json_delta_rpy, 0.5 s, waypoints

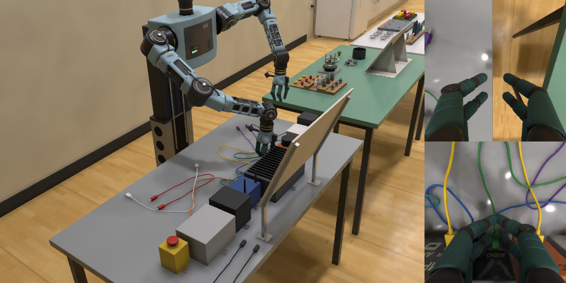R 476 -28 48, -7 0 -100, -2 100 0, 0, tips 19 -3 131, 19 6 132, -19 12 130, -19 -11 131. L 299 419 120, 0 0 -100, -1 100 0, 25, tips 19 21 131, 19 -21 131, -19 -21 131, -19 21 131. Base. Camera 1325 -1434 1051, -55 68 -49, 79 61 -6

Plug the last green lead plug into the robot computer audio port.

{"right": {"position": {"x": -2.1, "y": -0.5, "z": 8.9}, "grip": 0.21, "thumb": {"thumb_x": 0.0, "thumb_y": -18.1, "thumb_z": -0.1}, "index": {"index_x": 0.0, "index_y": 12.9, "index_z": -1.3}, "middle": {"middle_x": 0.0, "middle_y": 9.5, "middle_z": 1.2}, "ring": {"ring_x": 0.0, "ring_y": -10.7, "ring_z": 0.3}}, "left": {"position": {"x": -1.4, "y": -0.4, "z": 0.6}, "rotation": {"roll": 0.1, "pitch": -0.4, "yaw": 0.0}, "thumb": {"thumb_x": 0.2, "thumb_y": 0.2, "thumb_z": 0.0}, "index": {"index_x": 0.0, "index_y": -0.6, "index_z": -0.1}, "middle": {"middle_x": 0.0, "middle_y": -0.1, "middle_z": 0.0}, "ring": {"ring_x": 0.0, "ring_y": 0.3, "ring_z": -0.1}}, "base": {"forward": 0.1, "left": 0.0, "turn_left": 0.0}}
